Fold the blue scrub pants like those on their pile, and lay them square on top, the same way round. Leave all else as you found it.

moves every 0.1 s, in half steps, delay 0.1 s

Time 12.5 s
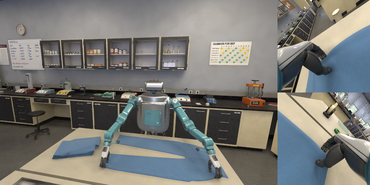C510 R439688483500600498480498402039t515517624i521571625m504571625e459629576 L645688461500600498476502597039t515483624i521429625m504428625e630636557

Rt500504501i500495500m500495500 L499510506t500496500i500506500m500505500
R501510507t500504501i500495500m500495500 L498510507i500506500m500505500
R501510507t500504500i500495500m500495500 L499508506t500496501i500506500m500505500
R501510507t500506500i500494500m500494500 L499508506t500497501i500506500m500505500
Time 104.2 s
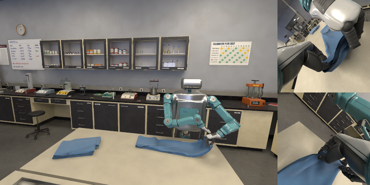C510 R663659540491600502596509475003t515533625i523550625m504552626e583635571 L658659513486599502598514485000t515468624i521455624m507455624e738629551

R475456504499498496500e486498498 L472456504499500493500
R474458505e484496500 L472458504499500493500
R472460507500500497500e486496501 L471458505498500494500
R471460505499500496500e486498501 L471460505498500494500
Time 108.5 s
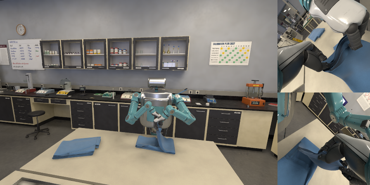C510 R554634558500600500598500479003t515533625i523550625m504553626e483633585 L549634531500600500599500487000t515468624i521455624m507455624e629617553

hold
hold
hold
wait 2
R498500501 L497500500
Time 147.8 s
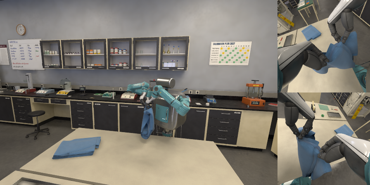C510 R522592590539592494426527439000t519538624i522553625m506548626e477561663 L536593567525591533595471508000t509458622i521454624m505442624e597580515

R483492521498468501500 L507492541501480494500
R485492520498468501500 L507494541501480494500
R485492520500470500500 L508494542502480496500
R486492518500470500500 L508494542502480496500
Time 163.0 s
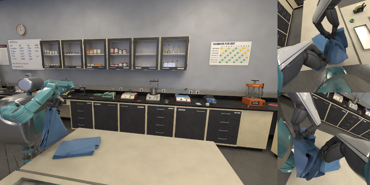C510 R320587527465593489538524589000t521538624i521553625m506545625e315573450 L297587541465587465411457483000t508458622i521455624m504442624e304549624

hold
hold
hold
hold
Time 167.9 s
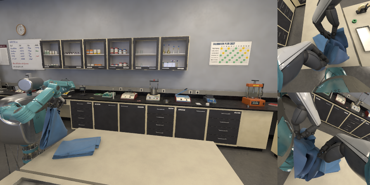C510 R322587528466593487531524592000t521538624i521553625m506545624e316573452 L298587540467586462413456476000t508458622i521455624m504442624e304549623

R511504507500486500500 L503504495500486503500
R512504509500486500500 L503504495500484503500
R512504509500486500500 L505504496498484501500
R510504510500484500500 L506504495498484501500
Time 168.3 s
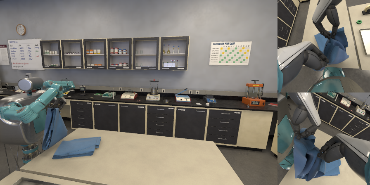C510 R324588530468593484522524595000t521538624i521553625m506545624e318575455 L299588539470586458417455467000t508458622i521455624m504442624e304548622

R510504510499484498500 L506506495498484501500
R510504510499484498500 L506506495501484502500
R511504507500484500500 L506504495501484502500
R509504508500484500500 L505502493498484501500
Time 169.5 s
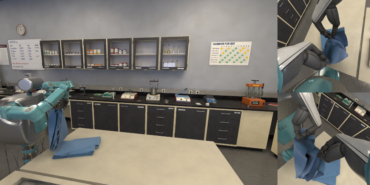C510 R329591533474593475496525597000t521538624i521554625m506544624e322576465 L302591536480585451430452447000t508458622i521455624m504442624e303546617

hold
hold
hold
hold
hold
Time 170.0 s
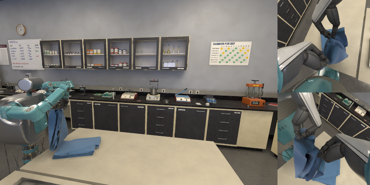C510 R329591534474593475496525597000t521538624i521554625m506544624e323576465 L302591536480585450430452447000t508458622i521455624m504442624e303546617

hold
R500500500
hold
hold
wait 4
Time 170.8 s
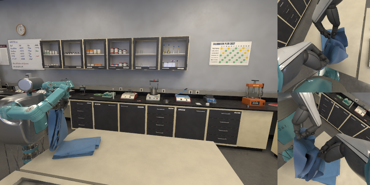C510 R329591533474593475496525597000t521538624i521554625m506544624e323576465 L302591536480585450430452447000t508458622i521455624m504442624e303546617

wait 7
R497504500 L496504498
R492508499 L493510498
R492512499 L492514496
R493514498 L493514498
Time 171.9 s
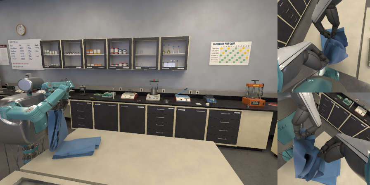C510 R328592533474593475496525597000t521538624i521554625m506544624e322577464 L301593535480585450430452447000t508458622i521455624m504442624e304547617

R493516498 L493516498
R493516498 L493516498
R496516498 L496516498
R498518497 L497518500
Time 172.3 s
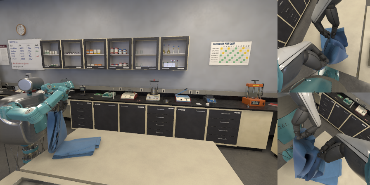C510 R327596533474593475496525597000t521538624i521554625m506544624e322579463 L300596535480584450430452447000t508458622i521455624m504442624e304548616

R499518498 L497520500
R499520498 L497520500
R500520497500504500500 L500518500500502500500
R502522496500508500500 L504520502
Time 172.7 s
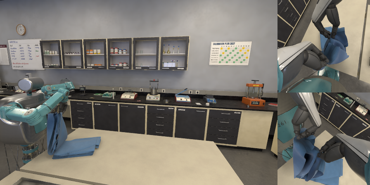C510 R327600532473593476497525597000t521538624i521554625m506544624e321582461 L300600535480585451429452448000t508458622i521455624m504442624e305550616

R508522497500512500500 L514520504502504499500
R512522496500516500500 L525520509502506496500
R518522496500518500500e492504483 L536520513502508496500
R522524495500520500500 L541520516502508499500
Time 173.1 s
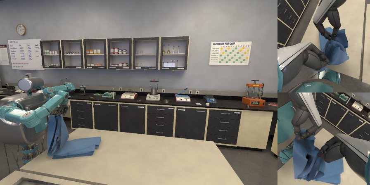C510 R329605532471593479507525597000t521538624i521554625m506544624e320584458 L304605537479585452426454450000t508458622i521455624m504442624e307553618

R526524495500520500500 L545520518502508499500
R526526495500520500500 L548522518502508496500
R526524495500520500500 L548522516502508496500
R525524493500522500500 L545522515502508496500
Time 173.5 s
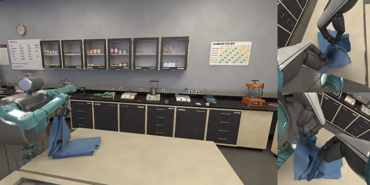C510 R334611531468593483522525594000t521538624i521554625m506544624e318586455 L314610540478586455423456454000t508458622i521455624m504442624e308558623

R525522493500524500500 L544522514502510493500
R525522493500524500500 L544522514502510493500
R527524492500526500500 L544522514502510493500
R525524490500526500500 L544522514502510493500
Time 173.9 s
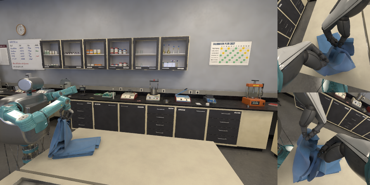C510 R340616529465593489538525589000t521538624i521554625m506544624e317588452 L324614543478588458418460460000t508457622i521455624m504442624e308562626

R525522490500524500500 L544522514502512493500
R527522492500524500500 L546522512503510495500e500510510
R528522493499526498500 L543522512503510495500
R528522493499526498500 L541522511502510493500
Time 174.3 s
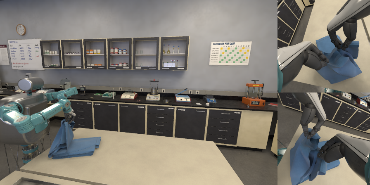C510 R344620528463593495552525582000t521538624i522554625m506544624e316590451 L332619546478590461414464465000t508457622i521455624m504442624e309565628

R525522493500522500500 L539524510502510493500
R523524494500520500500 L536524510502510493500
R523524497500518500500 L534524511502508493500
R523522497500518500500 L531522511501506494500
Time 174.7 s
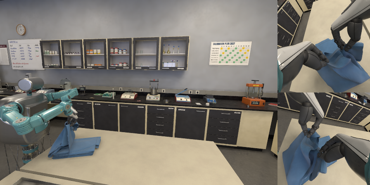C510 R350626527463593501565525571000t521538624i522554625m506545624e315592450 L341625548480591465409469472000t508457622i521455624m504442624e309569629

R522522498502516499500 L530522509501506494500
R522522498499516498500e499502498 L528524506501506494500
R520522500499514498500 L526524507501506494500
R519520498500514500500 L523522507502506496500
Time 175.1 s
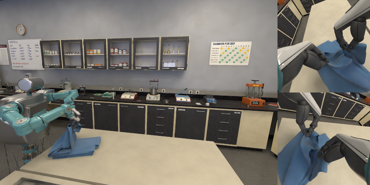C510 R355631527464593505573525563000t521538624i522554625m506545624e315593450 L347630550481592466407472476000t508457622i521455624m504442624e309573630

R517522499500514500500 L523520507502506496500
R517520499500512500500 L522520505501506494500
R517518499500512500500 L521520507501506494500
R516518500500512500500 L518520506502506496500
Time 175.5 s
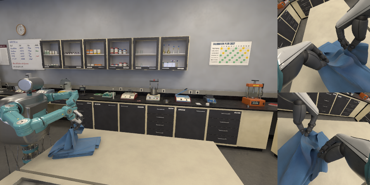C510 R359635527464593509579525556000t521538624i522554625m506545624e315595450 L352634551483593468405475480000t508457622i521455624m504442624e310576630

R513518500500510500500 L517518505500504497500e502506496
R513516500500510500500 L515516503500504497500e500504500
R513514500500510497500 L514514502500504497500e500504500
R511512501500508497500 L511514501500504497500
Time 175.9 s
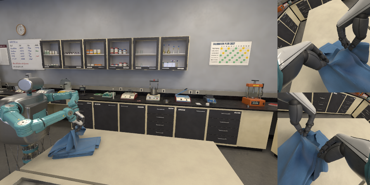C510 R362638527466593512583525550000t521538624i522554625m506545624e315597451 L355638552483594469404477483000t508457622i521455624m504442624e310577630

R506508501500504500500 L507508502
hold
hold
hold
hold
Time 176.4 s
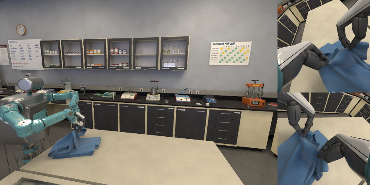C510 R362640527466593512584525549000t521538624i522554625m506545624e315597451 L356639552484594469404478484000t508457622i521455624m504442624e310578630

hold
L500500500
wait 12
R508502501 L508504501
R515506503500502500500 L517508505502502499500
R522512505 L522510505500502497500
R525514506502502499500 L526512507500502497500
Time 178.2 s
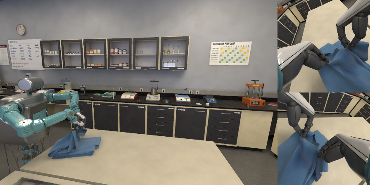C510 R364640527466593512584525548000t521538624i522554625m506545624e315597452 L357640553484594470404478484000t508457622i521455624m504442624e310578630

R528516506500502497500 L527516509500502497500
R531516506500504497500 L529518508500502497500
R532520508 L532520508500502497500
R532522508502502499500 L532522508500504497500
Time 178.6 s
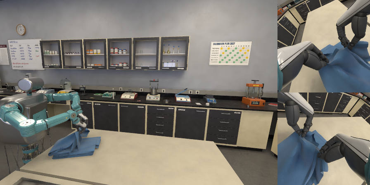C510 R370643528467593513585523547000t521538624i522554625m506545624e317599456 L363643554485594470403480486000t508457622i521455624m504442624e310581629

R532522508500502497500 L532522508501504494500
R532522508500504497500 L532522508
R531524506500504497500 L532526508500502497500
R531526506500504497500 L532526508500502497500
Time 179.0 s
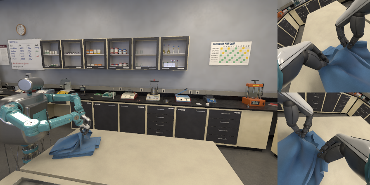C510 R377649530468594515587522545000t521538624i522554625m506545624e319601463 L371648556487595471402483488000t508457622i521455624m504442624e311586626

R531528506502504496500 L530526509501502494500
R529528508 L529528508501502494500
R525528506500502497500 L526528507501502494500e502512486
R525526506500502497500 L523526507
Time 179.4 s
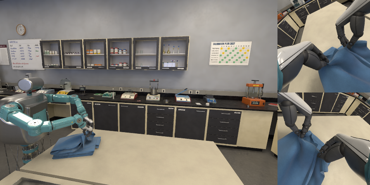C510 R383654532470594516588521543000t521538624i522554625m506545624e320603467 L376653558489595471402485490000t508457622i521455624m504442624e311589624

R522526505500504497500 L522524505500502497500
R519524505 L519524505500502497500
R517520505502502499500 L517522505
R512516503502502496500 L514516504500500497500
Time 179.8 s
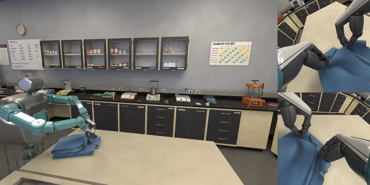C510 R388660533471594517589519542000t521538624i522554625m506545624e321605472 L381659559490595471401487491000t508457622i521455624m504442624e311592621

R507510502 L508510501500500497500
R503504500
hold
hold
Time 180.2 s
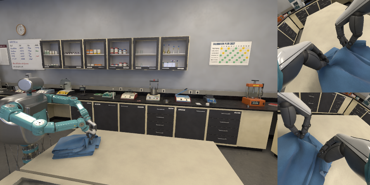C510 R389662533473595518589517541000t521538624i522554625m506545624e321606474 L383661559491595472401488491000t508457622i521455624m504442624e311594620

hold
hold
L501498502
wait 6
R497500500 L497500500 B502500500
R492500499 L492500499 B504500500
R486500498 L486500498 B507500500
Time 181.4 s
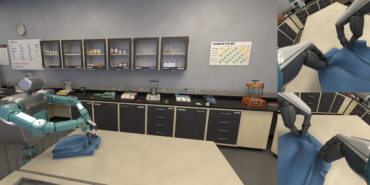C510 R389662533473595518589517541000t521538624i522554625m506545624e322606473 L383661559491595471401488491000t508457622i521455624m504442624e312594621

R480500498e497496477 L482500496 B510500500
R476500499 L478500497 B512500500
R473502495 L475502497 B513500500
R472500497 L472500497 B514500500
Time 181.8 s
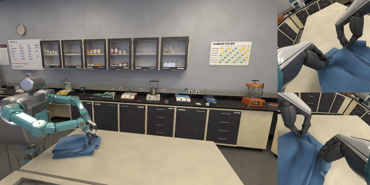C510 R390662533474595518589517541000t521538624i522554625m506545624e325606468 L383661559492595472401489491000t508457622i521455624m504442624e317593625

R472500497 L471500495 B514500500
R473500495 L473500498 B514500500
R473500495 L475500497e499492511 B513500500
R476500496 L478498497 B511500500
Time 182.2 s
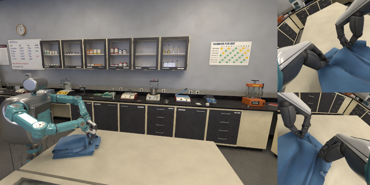C510 R390662533473595518589517541000t521538624i522554625m506545624e329607463 L383661559491595471401488491000t508457622i521455624m504442624e322592629

R480500498 L480500498 B509500500
R484498500 L484500500 B507500500
R490500500 L492500499 B505500500
hold
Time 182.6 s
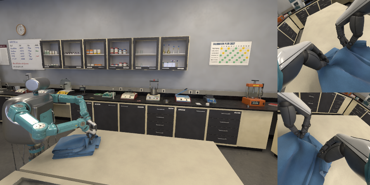C510 R390662533473595518589517541000t521538624i522554625m506545624e331607461 L383661559491595471401488491000t508457622i521455624m504442624e325592631

hold
hold
hold
hold
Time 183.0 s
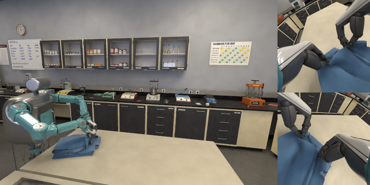C510 R390662533473595518589517541000t521538624i522554625m506545624e331607461 L383661559491595471401488491000t508457622i521455624m504442624e325592630

R503502500498496501500 L503502500
R504504502498490504500 L503504500500498500500
R507506502497486505500 L504508502500496503500
R507508502495482507500 L507510502
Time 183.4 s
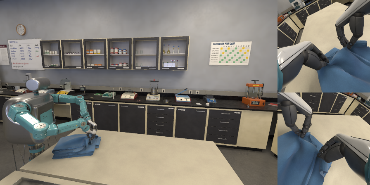C510 R390663533471594516587520545000t521538624i522554625m506545624e332607464 L384662559491595471401488490000t508457622i521455624m504442624e325592630

R507510502495480509500 L507510502500498503500
R508510504495480509500 L507512502500496503500
R510512503493480508500 L507514502500496503500
R510514503493478508500 L507514502500496503500
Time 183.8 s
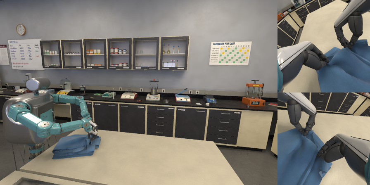C510 R391664534464593509580526555000t521538624i522554625m506545624e335607470 L385664560490595471402486488000t508457622i521455624m504442624e325594629

R507516502493480508500 L504514502498496504500
R505516503495484507500 L504516502500496503500
R505516503494486505500 L504518502500496503500
R504518502495490504500 L504518502500496503500
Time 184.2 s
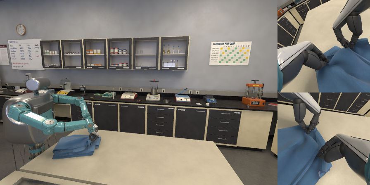C510 R393668534458591498569533565000t521538624i522554625m506545624e338606482 L386667560488595470403483485000t508457622i521455624m504442624e325596627

R504518502495492504500 L501518502
R504518502497492502500 L501518502501496502500
R504518502497492502500 L501518502
R503518500497494502500 L503516500500498503500
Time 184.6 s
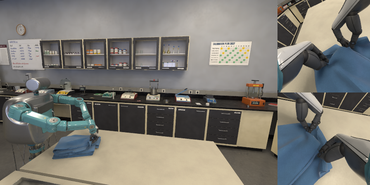C510 R393671534456590494564536568000t521538624i522554625m506544624e338607487 L386671560487594470403481483000t508457622i521455624m504442624e325598626

R501516502497494502500 L503516500498498501500
R501512502 L500514500
R500508500498496501500 L500508500500498500500
hold
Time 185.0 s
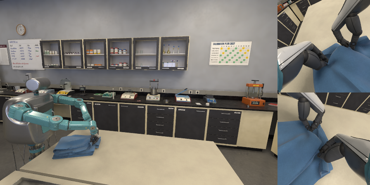C510 R394674534455589490560539570000t521538624i522553625m506544624e338606496 L387673560487594469404481482000t508457622i521455624m504442624e325600625

hold
L498504501
hold
R500502500500502500500t498525489i498482492 Lt510478490i498515492m500506497
R503502500503504495500t497514494i499492496m499502499 L500504500502500499500t509489496i499504498m500501499
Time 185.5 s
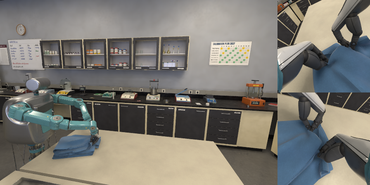C510 R394674534454588490560539570000t521538624i522553625m506544624e338606496 L387673560487594469404480481000t508457622i521455624m504442624e325600625

R501502502507508492500t495495499i500508499m499518501 L503504500502502496500t507508501i500486502m500492500
R500502500508510491500t495483501i501515500m499526502 L503504500502502496500t507521503i500474502m500486501
R501500502508508491500t494480501i500518500m499522501 L504502502501502494500t508524503i500473501m500486501
R504498502508508491500i500518500m499515500 L504500502t506522501i500478499m500491501
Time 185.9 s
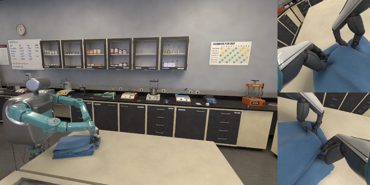C510 R394675535460591497566532568025t516527624i521566625m505567625e337609486 L387674560489595470403483482025t514472624i521434626m504430625e325600625

R504498502509508493500t499494500 L506498501501500494500t503515499i500492499m500497500
R504498502509508493500i500503500m500503500 L506498501501500494500t502509499i500499500
R504498502508508491500i500498500 L506498501501502494500t500502500
R506498501508510491500i500496501 L507498502501502494500t499495501i500499501
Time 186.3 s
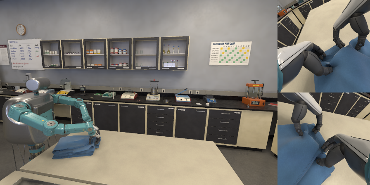C510 R395674535465594504571523566039t515520624i521575625m504573625e336611480 L389674561493595470402487483044t517486624i521427625m504427625e325600625

R506498501508510491500 L507498502501502494500t499487500i500502500m500502500e503492498
R506498501509508493500 L507498502t499480498i500507499m500505499e503492498
R506498501509508493500e494502477 L508498501502502496500t500478495i500511497m500506498
R507496502508508491500 L508498501501502494500t500485497i500509498m500506499
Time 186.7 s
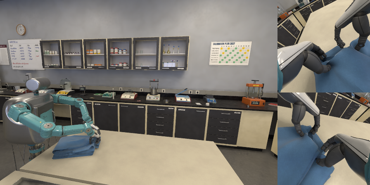C510 R397674536471595513577515562037t515521624i521572626m504573625e334612475 L390673561495596471402490484022t516469623i521433624m504431624e325599625

R510496500507508492500 L510496503501500494500t500495499i500503500
R511496501507508492500 L512496503501500494500t499516504i500492503m500495502
R514496502505508493500 L515496503501502494500t499520504i500491502
R517494502505508493500 L515494503501502494500t499520503m500494501
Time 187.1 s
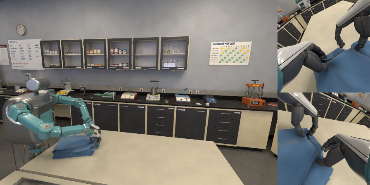C510 R399673536477596518581508559037t515520624i521572626m504573625e333613472 L392672562499596472401494484023t515470623i521432625m504432625e325599625

R518494501504506492500 L515492506t500507500
R516494500504506492500 L514490504502500496500t500499500
R514492502505508493500 L512490503501500494500
R508490501505508493500 L509488505501502494500t500497500
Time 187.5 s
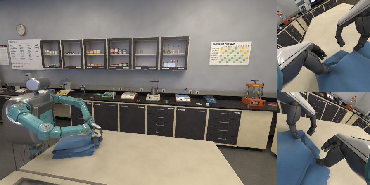C510 R403671537484596522584502554037t515520624i521572626m504573625e333613471 L396670563502596472401498485038t515481625i521428625m504428625e325599625

R506488501505506493500 L506486508501502494500
R502484499503506495500 L502482506
R502478496500506497500 L499478506500500497500
R499470496502506499500 L498472507
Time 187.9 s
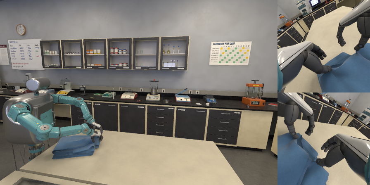C510 R404668537489596525587497550037t515520624i521572626m504573625e332612468 L397667564505596473401501486037t515479625i521428625m504428625e325597627

R498464494502506499500 L496466508500502497500
R497458490 L495460507500502497500e499470518
R497452490500504500500 L493454508
R496446488502506499500 L491450507500500497500
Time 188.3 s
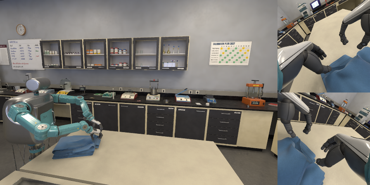C510 R403660535490596526588496547037t515520624i521572626m504573625e332610465 L396660565507596473401503487037t515479625i521428625m504428625e325593630

R493442488502506499500 L489446509
R492438486500506500500 L488442507500502497500
R492442486500504500500e499470476 L488446507
R495466491 L491466505
